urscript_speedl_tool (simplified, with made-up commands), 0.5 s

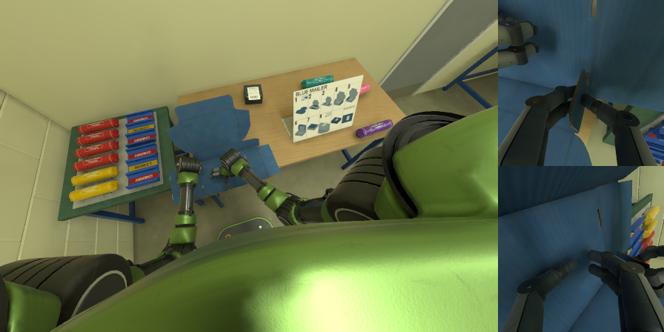R -182 869 323, -68 73 -2, -73 -68 -3, 15, tips 0 -14 143, 12 18 147, -12 18 147. L -289 837 362, 11 89 44, -95 23 -23, 0, tips 0 7 142, 12 -8 145, -12 -8 144. Base. Camera 893, 0 91 41, 100 0 0

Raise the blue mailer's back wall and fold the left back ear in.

right: speedl(in_tool([0.000, 0.000, 0.000, 0.00, 0.00, 0.00]), a=5)
right: rq_move(148)
right: set_thumb([0.000, 0.000, 0.000])
right: set_index([0.000, 0.000, 0.000])
right: set_middle([0.000, 0.000, 0.000])
left: speedl(in_tool([0.002, -0.006, 0.004, -0.02, 0.05, -0.11]), a=5)
left: rq_move(255)
left: set_thumb([0.000, -0.004, -0.002])
left: set_index([0.000, 0.000, 0.000])
left: set_middle([0.000, 0.000, 0.000])
set_base([0.000, 0.000, 0.000])
